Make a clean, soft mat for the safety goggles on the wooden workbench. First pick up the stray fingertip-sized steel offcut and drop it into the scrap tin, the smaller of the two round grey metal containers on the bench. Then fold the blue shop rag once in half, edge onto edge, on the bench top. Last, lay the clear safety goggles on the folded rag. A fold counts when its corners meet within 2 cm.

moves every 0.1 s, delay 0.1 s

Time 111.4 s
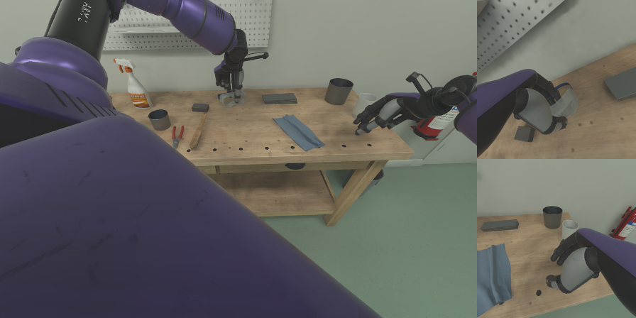C546 R640626427452586517545508589048t526545718i541619719m511620719r483570615l463568604e646565260 L496630510501600499531499405046t526456718i541383720m511386720r482430616l463432604e420497404

Lt500497499i500502499m500502499
Lt501492498i500502499m500503498r500499496l500499497
Lt501487497i500504498m500504497r500500495l501499495
Lm499505498r500500495
Lt501488498i499506499m499506498r500500495l501499496
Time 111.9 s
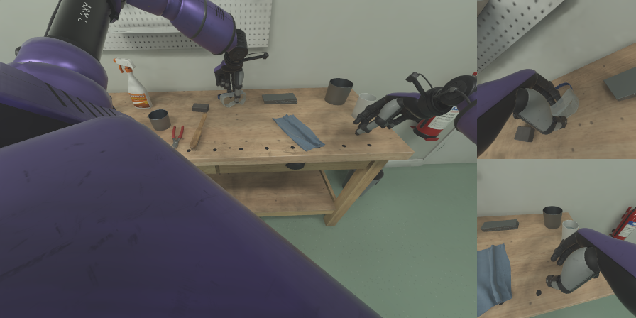C546 R640626427452586517545508589048t526545718i541619719m511620719r483570615l463568604e646565260 L496630510501600499531499405043t527455718i542385719m511387719r482430612l463431601e420497404

Lr500499495l501499496
Li499507499r500499495l501499496
Lr500499495l500499496
L498497498r500499495l500499496
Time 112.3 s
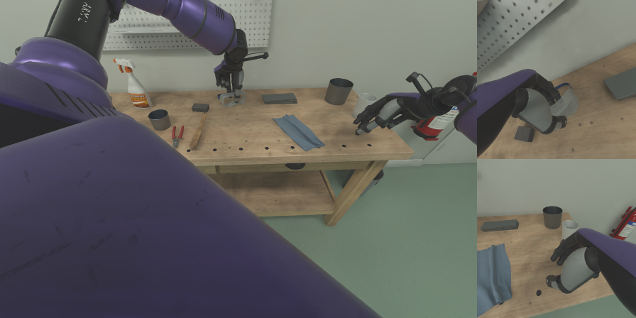C546 R640626427452586517545508589048t526545718i541619719m511620719r483570615l463568604e646565260 L496630510501600499531499405043t527455718i541385720m511387719r483429606l463430596e420497404

L498490497r500499495l500499496
L499481495
L502472492500501500500r499498497l500499497
L505470489
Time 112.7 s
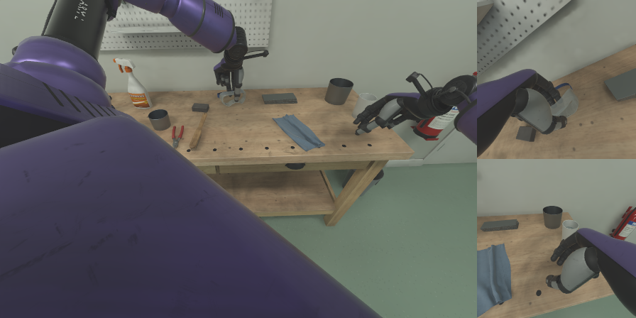C546 R640626427452586517545508589048t526545718i541619719m511620719r483570615l463568604e646565260 L496627509501600500531499405042t527455718i541385720m511387719r483428600l462428591e419495403

L514471483500502501500
L523476477499503501500i500505499r499497499e518498501
L531479472499504501500e519505505
L534481470499505501500
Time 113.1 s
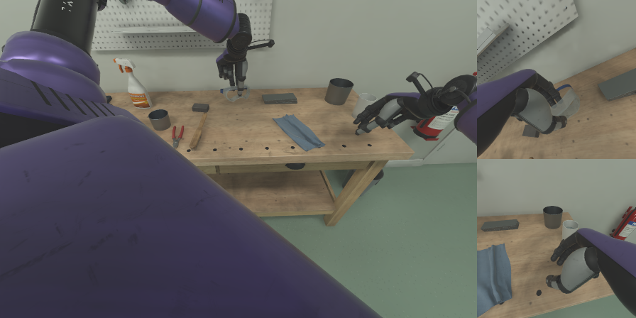C546 R640626427452586516545508589048t526545718i541619719m511620719r483570615l463568604e646565260 L503615502501600501529500404042t527455718i541387720m511387719r482426598l461427589e417490400

L536485469498506501500e525505506
L537487468498506500500e523510508
L536491467498505500500e527506506
L537495466498505499500e531504505
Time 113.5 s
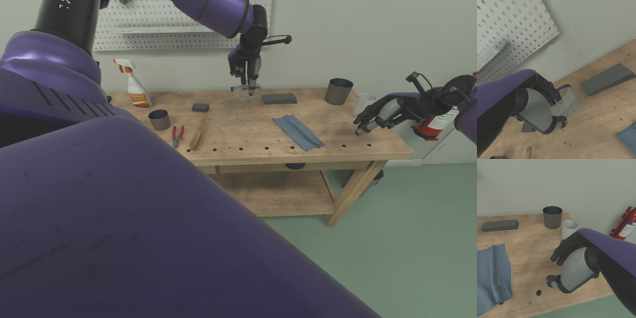C546 R640626427452586517545508589048t526545718i541619719m511620719r483570615l463568604e646565260 L518608489500600501521501402042t527455718i541387720m511387719r482425598l461427589e419489400

L538497465498506499500e528512509
L536500465499506500500e529514510
L535502466499505500500
L537503465498506499500e536506504
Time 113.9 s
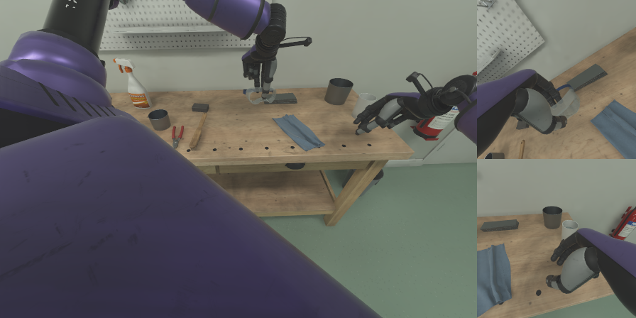C546 R640626427453586517545508589048t526545718i541619719m511620719r483570615l463568604e646565260 L534607475499600501514501401042t527455718i541387720m511387719r482425598l461427589e426489401

L537502464498506499500e531517509
L535503465499505499500t500488497e532518509
L535503466499505499500e536510504
L537503465498506499500e538509502
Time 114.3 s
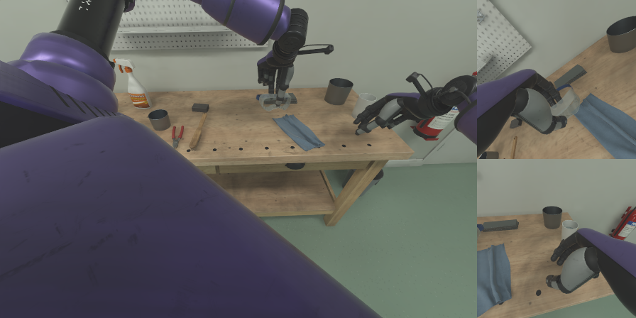C546 R641626427453586517546508589048t526545718i541619719m511620719r483570615l463568604e647565260 L550608460499600501507501400042t527455718i541387720m511387719r482425598l461427589e436491402

L537501465499506499500e534518506
L535503466499505499500e534519506
L534505467499505499500e535520505
L533506469499505499500e530531510
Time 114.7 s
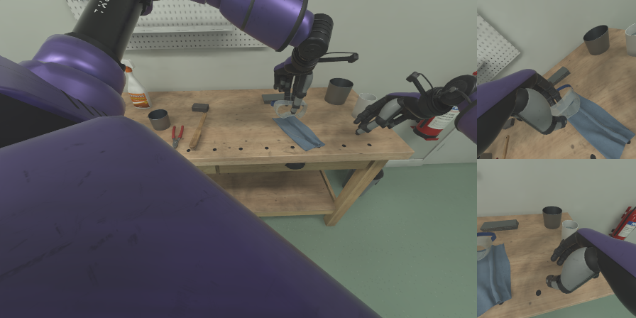C546 R640626427453586517546508589048t526545718i541619719m511620719r483570615l463568604e647565260 L566610445499600500499500400042t526455717i541387720m511387720r482425598l461427589e448493402

L525513475499504499500e524539513
L515521485499503498500e518540513
L505524493e511535511
L501521498e508527508
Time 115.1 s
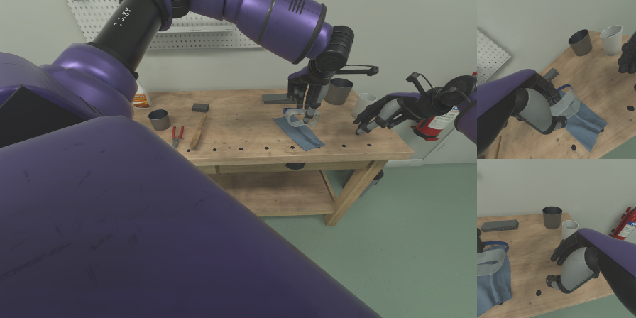C546 R640626427453586517546508589048t526545718i541619719m511620719r483570615l463568604e646565260 L577616435499600501494500400042t526455717i541387720m511387720r482425598l461427589e456504406

L499517499e507522506
L498516499e511519504
L498516499e512517503
L499515499e512517503
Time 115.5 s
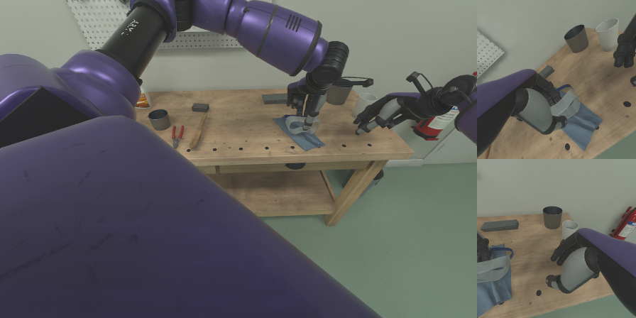C546 R640626427453586517545508589048t526545718i541619719m511620719r483570615l463568604e646565260 L578624434500600499493499400042t526455717i541387720m511387720r482425598l461427589e457510408

L499508499e511514502
hold
hold
hold
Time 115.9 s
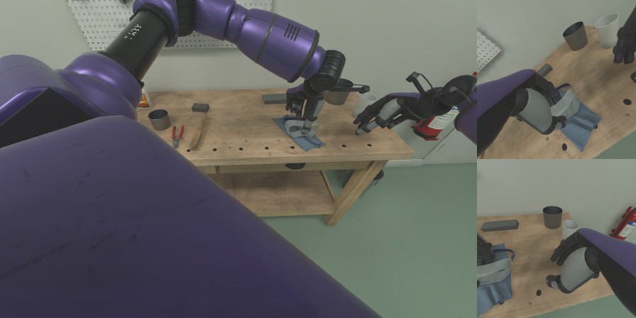C546 R640626427452586517545508589048t526545718i541619719m511620719r483570615l463568604e646565260 L578628434501600500493500400042t526455717i541387719m511387719r482425598l461427589e457513409

Lt500491499i499503499m500504499
Lt500497500i500501500m500501500l500499500
Lt500501500i500499500m500499500l500500501
Lt500502499i500497500m500498500l500501500
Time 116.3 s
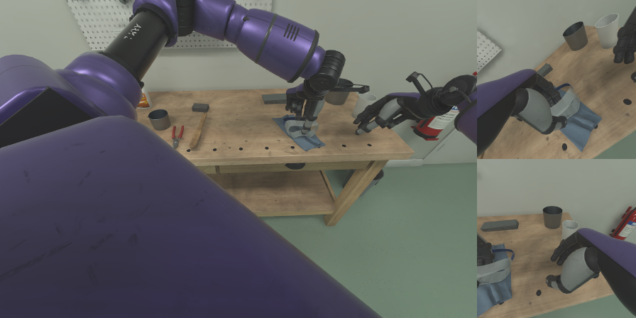C546 R640626427452586517545508589048t526545718i541619719m511620719r483570615l463568604e646565260 L578628434501600500493500400043t526456718i541387719m511387719r482425598l461427589e457513409

Lt500503500i500496500m500497500l501501500
Lt500503500i500495500m500496500l501500500
Lt500510500i500487500m500486500r501504505l502502506
Lt500511500i500485500m500484500r500502505
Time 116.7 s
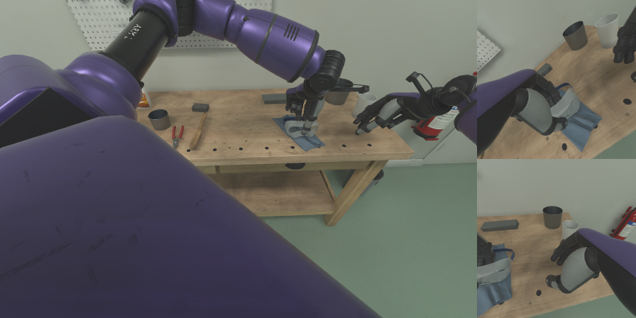C546 R640626427452586517545508589048t526545718i541619719m511620719r483570615l463568604e646565260 L578629434500600499493499400050t526459718i541382720m511384719r482425598l461428589e457513408

Lt500507500r500503511l502503510
Lr500501507l501501506
Ll500500505
Lr500500504l501500503
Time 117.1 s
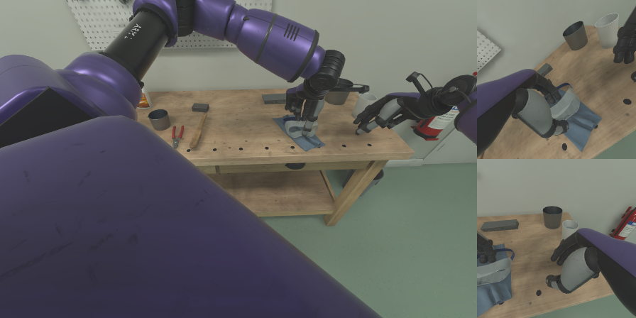C546 R640626427452586517545508589048t526545718i541619719m511620719r483570615l463568604e646565260 L578629434501600499493499400075t526469718i541368720m511368720r482429609l462431599e457513408

L499497499l501500503
L499488499r500500504
L499478499r500501503l501501502
L499470499
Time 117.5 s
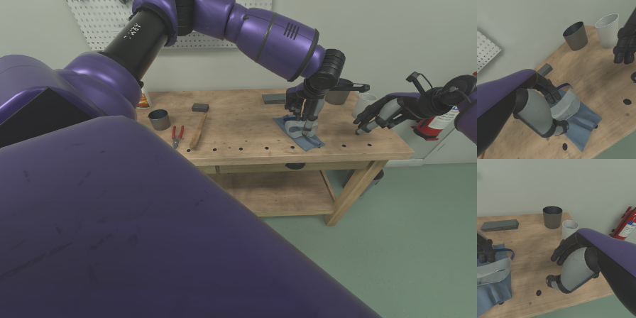C546 R640626427452586517545508589048t526545718i541619719m511620719r483570615l463568604e646565260 L578627434501600499493499400075t526469718i541367720m511368720r482429613l462431603e456512408

L499468499
L499468499r500500501e507495497
L497467500e505497498
L490465501
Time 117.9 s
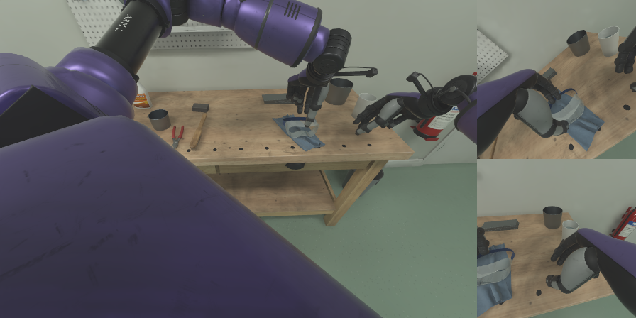C546 R640626427452586517545508589048t526545718i541619719m511620719r483570615l463568604e646565260 L578614434501600500493500400075t526469718i541367720m511368720r483430615l463432604e453506407

L482461503
L473459504
L467460506e477495500
L466462507
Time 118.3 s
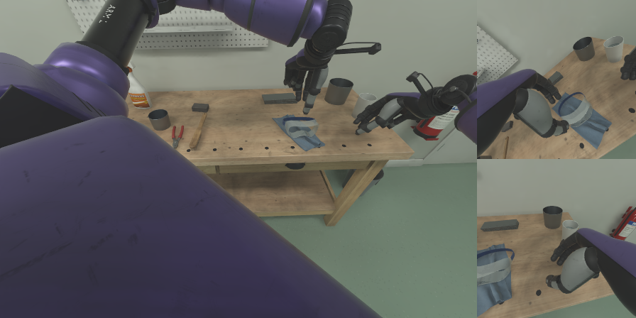C546 R640626427452586516545508589048t526545718i541619719m511620719r483570615l463568604e646565260 L571598436501600500493500400075t526469718i541367720m511368720r483430616l463432604e444499406

L468465507
L475472504
L483481502
L491491501
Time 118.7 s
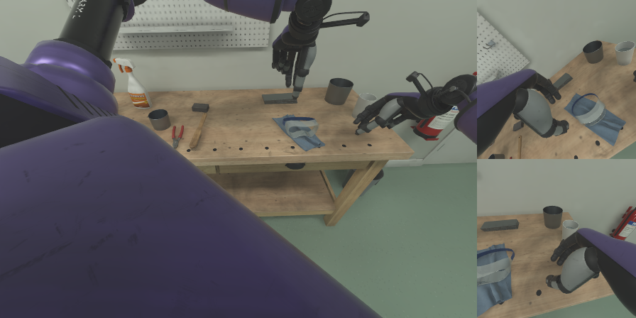C546 R640626427452586516545508589048t526545718i541619719m511620719r483570615l463568604e646565261 L558583439502600500493500400075t526469718i541367720m511368720r483430616l463432604e429496404

hold
hold
hold
L499498499
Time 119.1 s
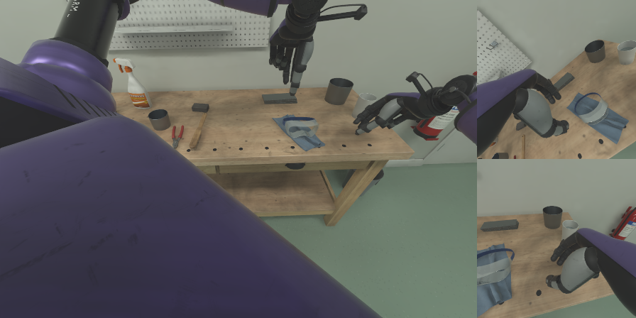C546 R640626427452586517545508589048t526545718i541619719m511620719r483570615l463568604e646565260 L556581439501600499493499400075t526469718i541367720m511368720r483430616l463432604e427495404

hold
hold
hold
hold
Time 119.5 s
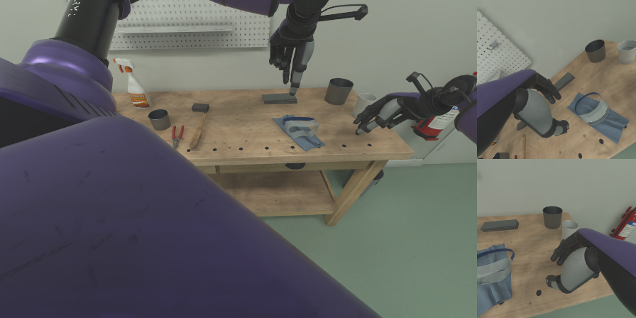C546 R640626427452586517545508589048t526545718i541619719m511620719r483570615l463568604e646565260 L556581439500600499493499400075t526469718i541367720m511368720r483430616l463432604e427495404

hold
hold
hold
hold
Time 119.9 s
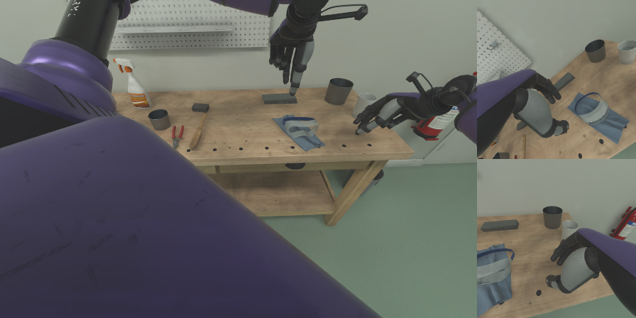C546 R640626427452586517545508589048t526545718i541619719m511620719r483570615l463568604e646565260 L556581439500600499493499400075t526469718i541367720m511368720r483430616l463432604e427495404

done
